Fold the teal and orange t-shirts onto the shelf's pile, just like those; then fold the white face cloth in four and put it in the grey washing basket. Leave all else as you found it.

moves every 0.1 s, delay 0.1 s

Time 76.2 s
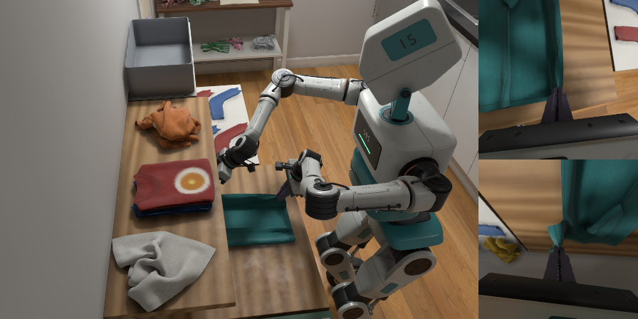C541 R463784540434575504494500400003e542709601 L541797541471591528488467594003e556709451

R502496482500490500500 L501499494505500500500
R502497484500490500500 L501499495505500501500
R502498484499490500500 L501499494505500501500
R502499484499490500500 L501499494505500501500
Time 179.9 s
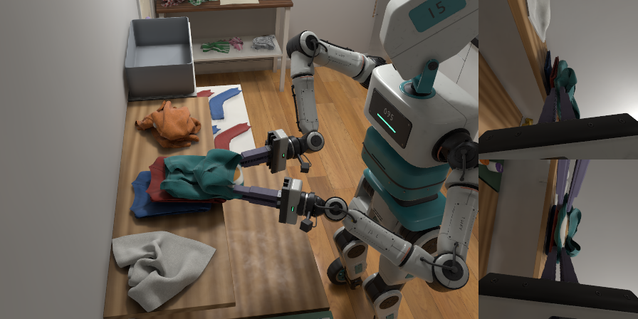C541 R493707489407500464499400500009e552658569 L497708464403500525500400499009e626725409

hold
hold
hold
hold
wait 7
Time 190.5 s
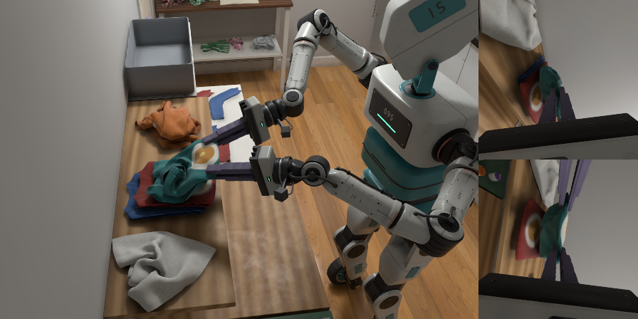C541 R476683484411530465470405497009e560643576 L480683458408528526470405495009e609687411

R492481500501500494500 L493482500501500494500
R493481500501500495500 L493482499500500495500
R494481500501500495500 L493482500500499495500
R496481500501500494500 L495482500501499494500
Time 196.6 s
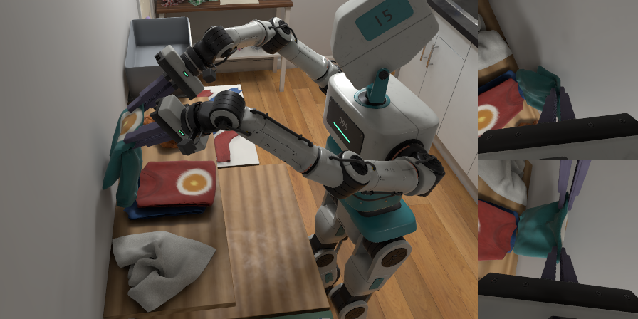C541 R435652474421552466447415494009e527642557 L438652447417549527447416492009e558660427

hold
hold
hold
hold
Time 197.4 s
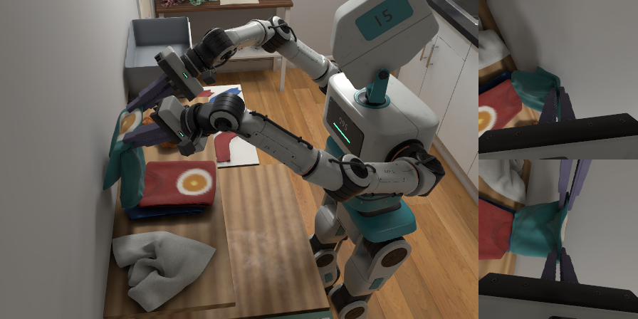C541 R433652475419548466451413494009e526641561 L437652448415546527451413493009e558663424

R488503512498500509500 L488504511499499510500
R489504511498500509500 L489503510499499510500
R492503508499500507500 L492503507499500507500
R495502505500500504500 L494503506500501505500
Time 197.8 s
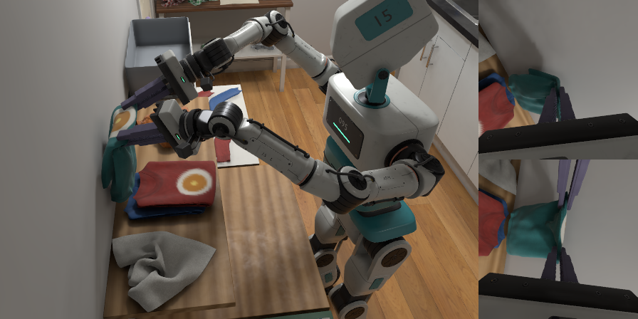C541 R428654480414536465463407496009e525641568 L432654453410535525463407494009e558668421

R499503503 L498504503500500502500
R502505501 L501504501
R504508501 L504507501500500499500
R505511501500500499500 L505511501
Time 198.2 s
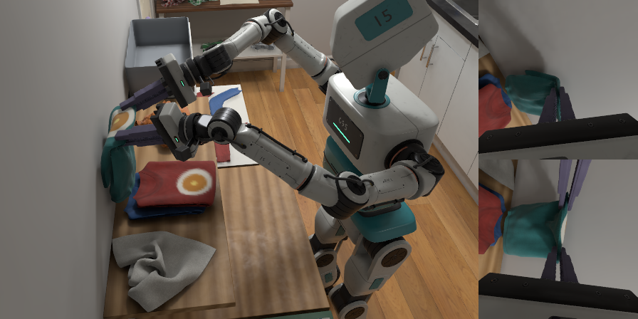C541 R428656481413534465465406496009e525641570 L432657454409533525465407494009e558670419

R506513501500500498500 L506513500500500498500
R508513501500500498500 L507513500
R509512501501500498500 L508512501500500498500
R509512502501501498500 L509512502501500498500
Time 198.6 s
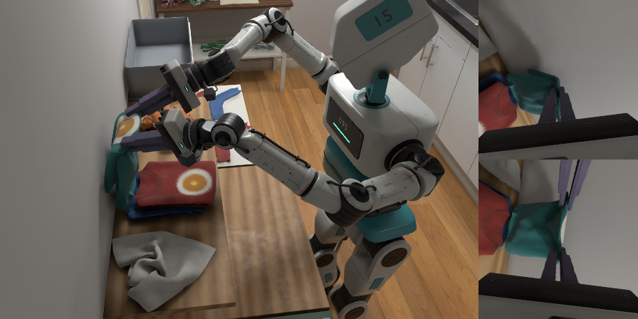C541 R431661482414536465463407496009e525640572 L434662455410535525463407494009e560672415

R510512502500501498500 L510512502501500498500e508502490
R511511502500500498500 L510511501e508501490
R511510502 L511510502500501498500
R511510502500500498500 L512512502
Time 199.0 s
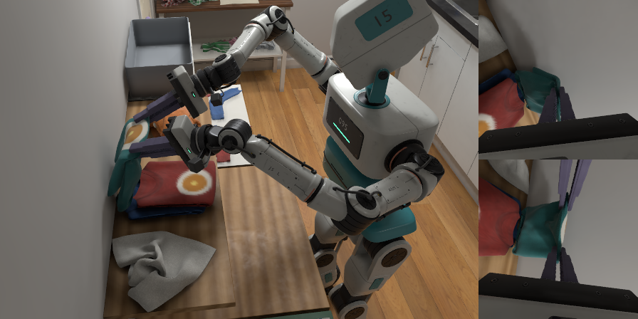C541 R436666482414538465460408496009e526639574 L438667455410537525461408494009e563673411

R511511502 L512512502500500498500
R511510501501500498500 L512511501
R511510502e504496502 L512510502500500499500
R511511502e504496503 L512510502
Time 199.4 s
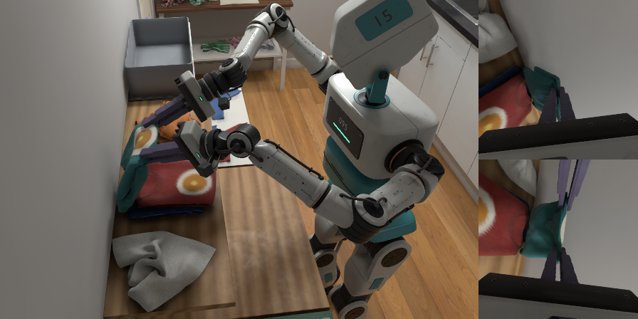C541 R441671483415541466458409495009e527638576 L444672456411539525459409494009e567675407

R511511502 L511510501
R510510502 L511511501
R510509502 L511511501
R511510501500500499500 L511510501
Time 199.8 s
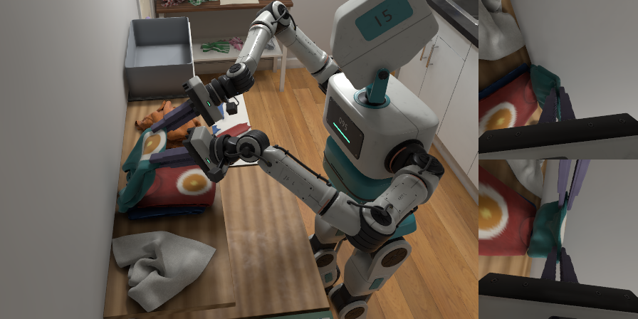C541 R445676484415541466458409495009e528637577 L449677457411539526458409494009e570678403

R511510501 L511510501
R512510502 L511510502
R511510502 L511509502
R510508502 L510508502e507500495
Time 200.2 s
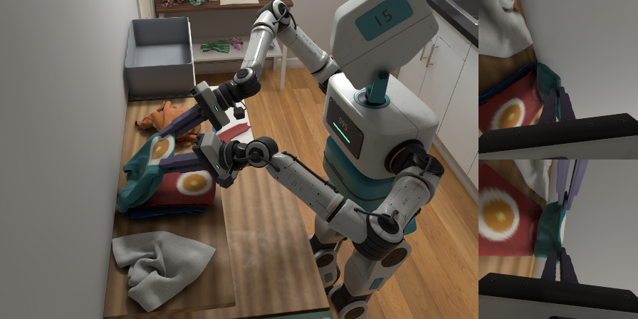C541 R450680484416541465458410495009e528637579 L454681457411539526458409494009e574680400

R508506501 L507506501
R505504500 L504504501
L502503500
hold
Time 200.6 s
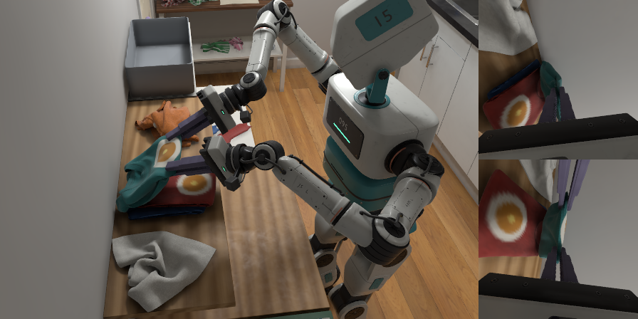C541 R453683485416541466458410495009e528637579 L457683458412539526458409494009e576680398

hold
hold
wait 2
R501501501 L501500500
R502501501
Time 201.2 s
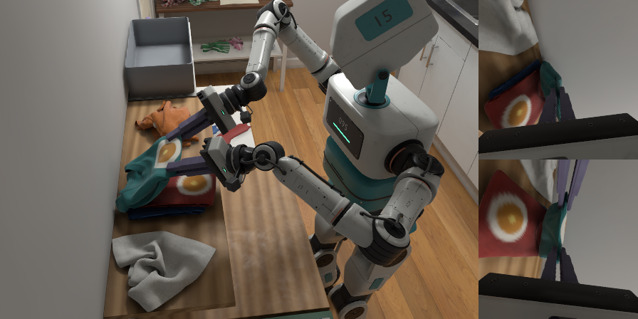C541 R453683485416542466457410495009e528637579 L457683458412539526458409494009e576680398

hold
R500499500
hold
R500500500
R502501500500500501500 L502501501
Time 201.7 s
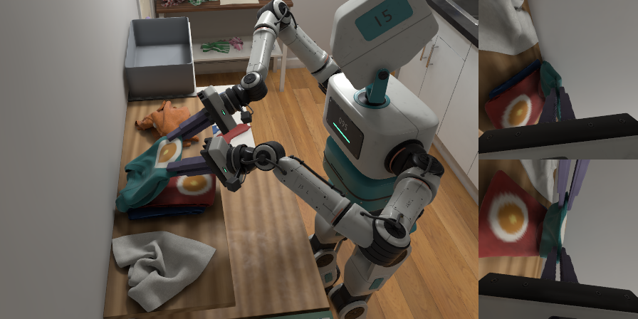C541 R454683485416542466457410495009e528637579 L457683458412539526458409494009e576680398

R503503501 L504503501
R505505502500500502500 L506505501500500502500
R508507502499500503500 L508506501500500503500
R510508502499500503500e502498499 L510507502500500503500
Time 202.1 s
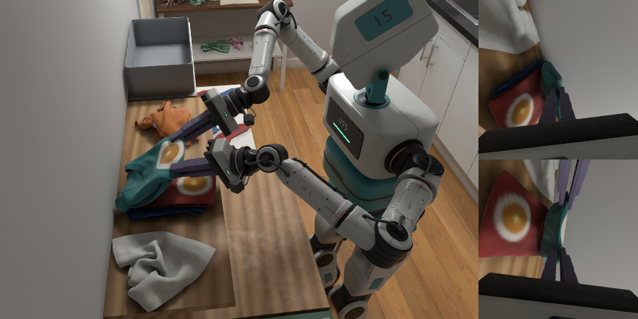C541 R456685485415539465460408496009e528637579 L460685458411537526460408494009e578682396

R510509502500500503500 L511508502500500503500
R510508501500500503500 L511510502499500502500
R510510501500500503500 L510510502499500502500
R510510501500500503500 L510510502500500503500
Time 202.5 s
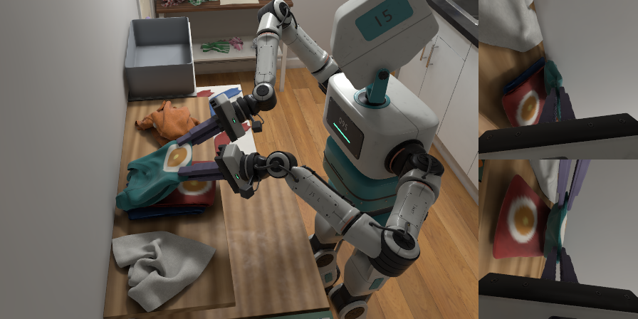C541 R461689486413534465465406496009e528637578 L464690459409534525464407494009e582685394

R511509501499500503500 L511509502500500503500
R511509501499500503500 L511509501499500503500
R510509501500500503500 L511508501499500504500
R510509501500500505500 L511509501500500504500
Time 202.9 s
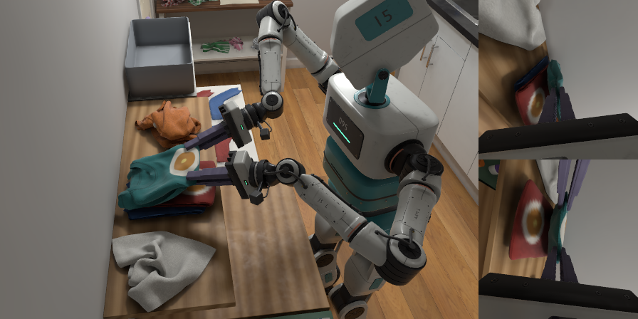C541 R466693487411529465470405497009e528638577 L470694460407528525470405495009e586690391

R510509501499500506500 L510509501500500505500
R509509501499500506500 L509510501499500506500
R509509502499500506500 L509510502499501507500
R509510502499500506500e498503486 L510509502499501507500e509522498
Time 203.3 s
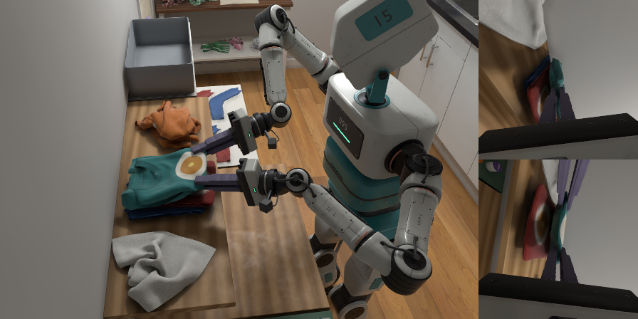C541 R470697487409521464478402498009e526640572 L474698460405521525478403496009e590697390

R509510501499500506500 L509508501499500506500e509526499
R509509501500500506500 L508508501499500506500e508524500
R507509501500500506500 L507508501499500505500e507519501
R505506501499500504500 L506506501500500504500e507517501
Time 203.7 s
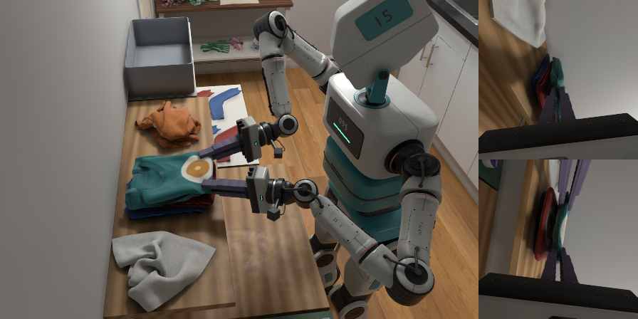C541 R473701488408512464487401498009e525642565 L478701461404513525486401498009e594707389

R504503500499501502500 L504503500500500503500e505512501
R502502500 L502502500
R500501500500500501500
hold
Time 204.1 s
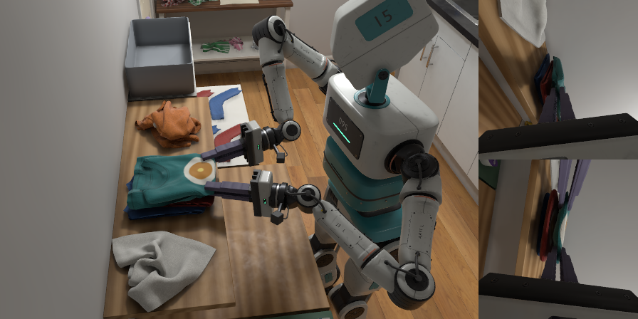C541 R474702488407510464490401499009e524643563 L479702461404510525489401498009e595710390

hold
hold
R499500500 L498500500500500501500
R498500500500500501500 L497501500500499503500e499510503
R497500500500500502500 L496501499499499503500e499514504
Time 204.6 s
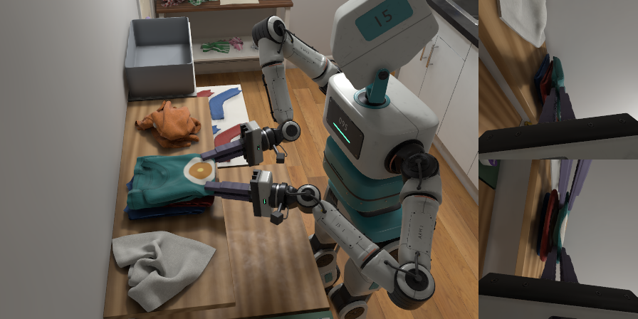C541 R474702488407509464490400499009e524643563 L478702461403508524491400498009e595712390

R497500499499500502500 L497501499499500502500e499513504
L498500499e500510503
R500498501500500500513 L499498499500500501513
R500496501 L500496499
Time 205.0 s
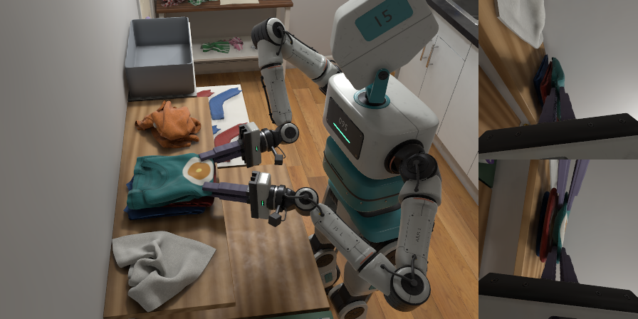C541 R473702487407507464492400500009e524644563 L477703461403507525493400499009e595716391

R500496500500500500520 L500496500500499500520e499503501
R500496499 L500496500e498502501
L500498500e499500500
R500499500 Le501501499
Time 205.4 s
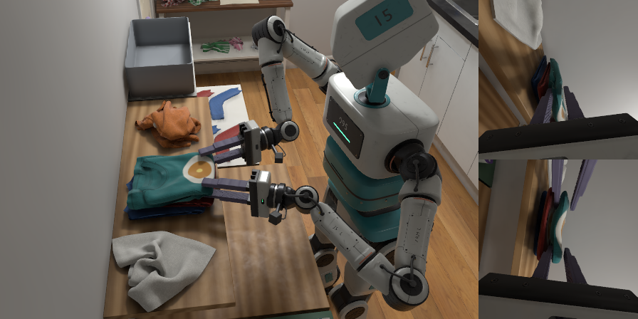C541 R473701487407508464492400500029e524643563 L477701460403507524493400499029e594716392

hold
hold
hold
R502500500 L502500501
R505500501 L505500501
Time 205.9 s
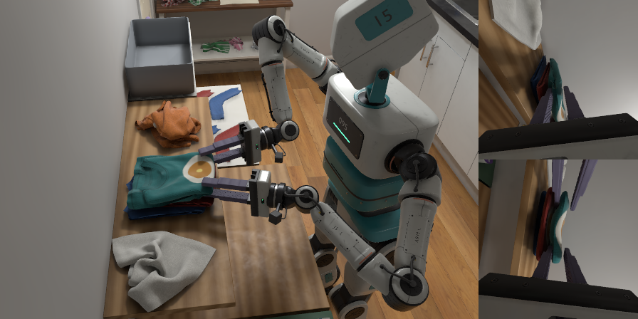C541 R474701488407508464492400500029e524643563 L477701461403507524493400499029e594716392

R508500502 L508500501
R511500502 L511501501
R513500502 L513501502
R513500502 L514500502
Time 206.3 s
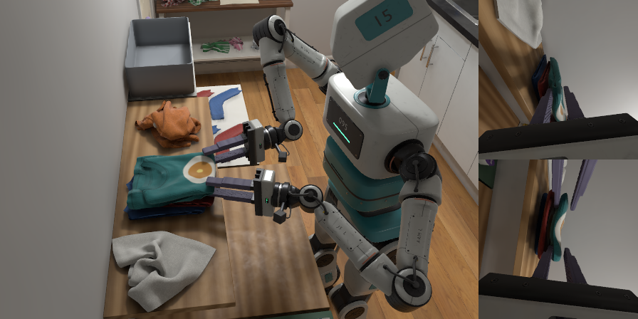C541 R477701488407508464492400500029e525642563 L481701461403507524493400499029e597717391

R513501502 L514500502e509505499
R513501501 L513500502e509506499
R513500501 L512500501e508503499
R512499502 L510500501
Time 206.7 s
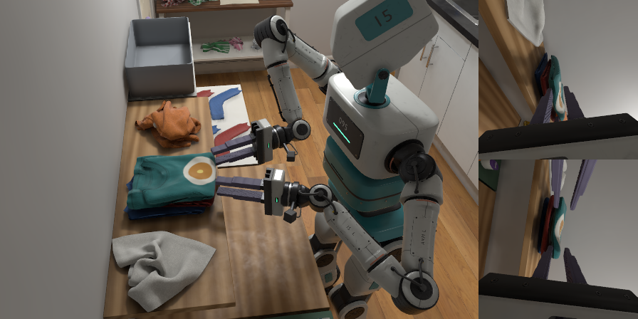C541 R483701489407508464492400500029e526642561 L487701462403507524493400499029e601718390

R508500502 L508500501
R505501501 L505500501
L502500500
hold
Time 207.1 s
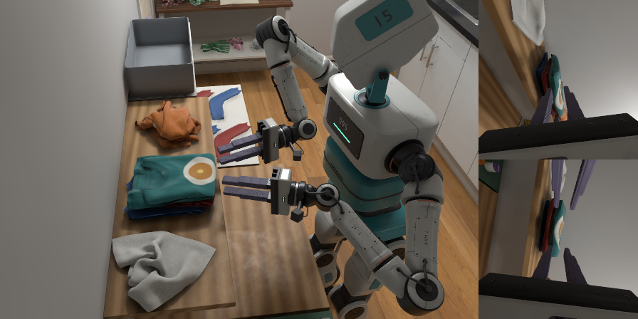C541 R487701490407507464492400500029e526642560 L490701462403507524493400499029e603718390

R500500500
hold
R500499501
R499496505501500499500
R498492510502501497506
R497486519502502495500
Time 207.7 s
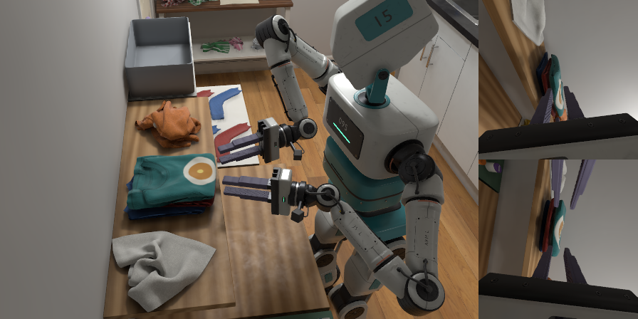C541 R486700491407509464491400499029e527640564 L490701462403507524493400499029e603718390

R496482527503502493510e512482547
R496480530504501491500e516483555
R496480530504502490505e518488557
R495481531504502490500e515498557
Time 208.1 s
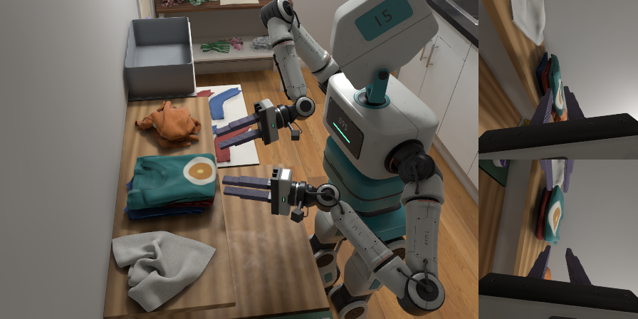C541 R485692503408522467479402494044e534633587 L490701462403506524493400499029e603718390

R494483532504502491500e508511557
R493486533504502490500e505517551
R492489532504503488505e503521544
R490490530503503487500e504519535
